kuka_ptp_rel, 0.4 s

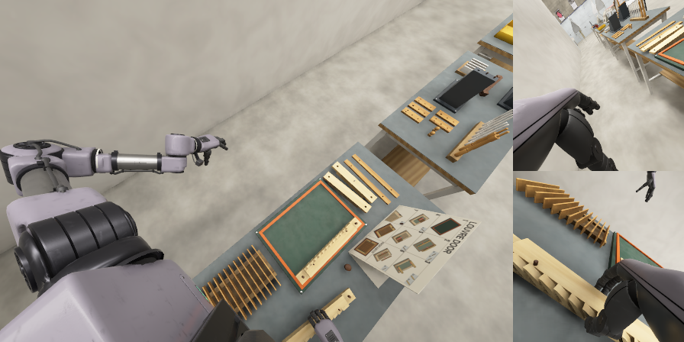R joints -34 33 91 77 -54 -99, 144 -363 9, 0 0 -100, 29 96 0, 42, tips 15 18 124, 23 75 125, 5 75 126, -13 75 122, -34 76 110. L joints -44 71 122 14 -35 59, 361 437 260, 0 0 -100, -100 0 0, 96, tips 15 12 123, 26 -105 124, 5 -106 125, -16 -106 122, -40 -102 103. Torso joints 743. Base. Camera 204 40 954, 30 27 -92, 67 -74 0

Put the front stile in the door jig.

R: PTP_REL {A1 -0.15, A2 0.14, A3 0.23, A4 0.06, A5 0.06, A6 0.15}
R: GRIP(23.7)
R: SET_thumb({thumb_x 5.0, thumb_y 42.5, thumb_z -18.4})
R: SET_index({index_x -1.9, index_y -22.9, index_z -6.9})
R: SET_middle({middle_x 0.0, middle_y -10.8, middle_z -4.0})
R: SET_ring({ring_x 0.0, ring_y -4.0, ring_z -1.2})
R: SET_little({little_x 0.2, little_y -1.8, little_z 0.0})
